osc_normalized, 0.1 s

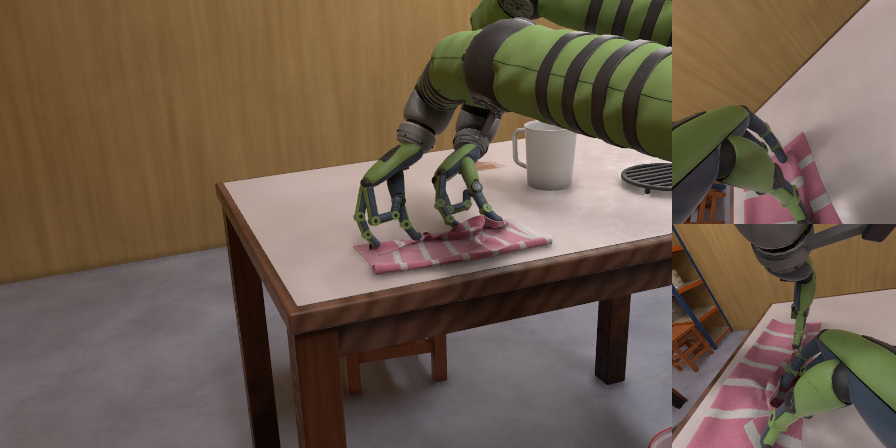R 545 -289 22, -52 47 -72, 69 72 -3, 35, tips 15 5 146, 15 76 144, 6 35 79. L 649 -178 23, -18 14 -97, -70 -71 3, 35, tips 16 -5 146, 15 -77 144, 7 -33 79. Camera 176 857 452, 46 -82 -33, -88 -47 -7

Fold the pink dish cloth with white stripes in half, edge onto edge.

[0.003, -0.003, 0.000, 0.000, 0.000, 0.000, 0.41, 0.000, 0.000, 0.000, 0.000, 0.000, 0.000, 0.000, 0.000, 0.000, 0.003, -0.003, -0.001, 0.000, 0.000, 0.000, 0.41, 0.000, 0.000, 0.000, 0.000, 0.000, 0.000, 0.000, 0.000, 0.000]
